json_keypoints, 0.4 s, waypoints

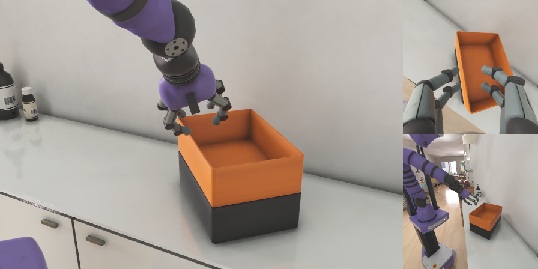R 461 222 1064, 32 58 -75, 95 -17 28, 40, tips 18 -28 146, 18 28 146, -18 28 146, -18 -28 147. Camera 257 -518 1362, 25 88 -40, 96 -28 -1
{"arm": {"points": [422.1, 152.5, 1154.0, 432.3, 226.5, 1055.4, 489.0, 216.6, 1072.0], "thumb": [18.3, -28.0, 146.2], "index": [18.4, 27.9, 146.4], "middle": [-18.4, 28.2, 146.2], "ring": [-18.4, -27.9, 146.6]}}

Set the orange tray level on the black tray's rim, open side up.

{"arm": {"points": [423.2, 137.2, 1188.3, 433.2, 211.5, 1089.9, 489.8, 201.7, 1106.4], "index": [18.4, 27.8, 146.5], "middle": [-18.4, 28.5, 146.3], "ring": [-18.4, -27.6, 146.7]}}
